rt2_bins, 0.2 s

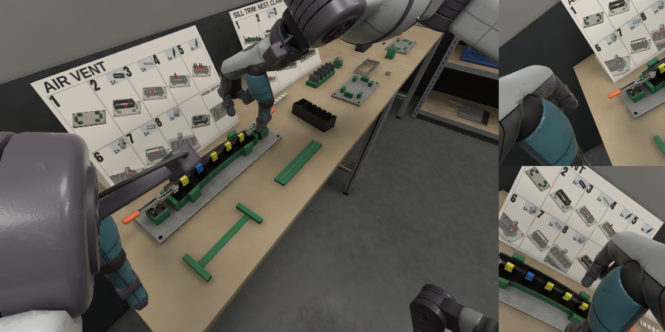R 691 199 188, 2 1 -100, 99 14 2, 39, tips 21 16 153, 21 98 154, 9 54 92. L 580 531 183, 0 0 -100, -99 -17 0, 83, tips 21 14 152, 22 -126 154, 9 -54 93. Camera 352 483 493, 52 -46 -72, -66 -75 0

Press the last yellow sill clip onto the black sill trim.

0 121 106 136 128 129 133 139 128 122 128 128 133 128 128 128 128 128 128 128 128 128 128 77 128 128 128 128 128 128 128 128 128
